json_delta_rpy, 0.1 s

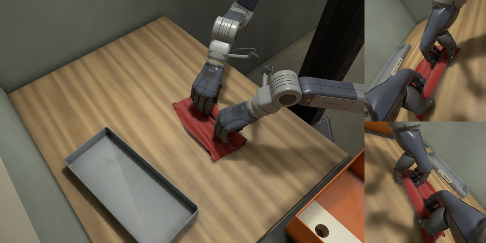R 526 -34 837, -1 1 -100, 92 40 0, 22, tips 21 32 124, 20 73 126, 3 65 126, -13 60 121, -28 62 109. L 544 81 837, -1 1 -100, -77 64 1, 25, tips 21 -28 124, 21 -72 126, 4 -64 125, -13 -60 122, -28 -62 109. Base. Camera 927 405 1574, -32 -49 -81, -80 60 -5

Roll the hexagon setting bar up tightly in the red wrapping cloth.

{"right": {"position": {"x": 0.3, "y": -0.2, "z": 0.3}, "grip": 0.07, "little": {"little_x": 0.9, "little_y": -1.0, "little_z": 0.0}}, "left": {"position": {"x": 0.5, "y": 1.0, "z": -1.0}, "grip": 0.10}}
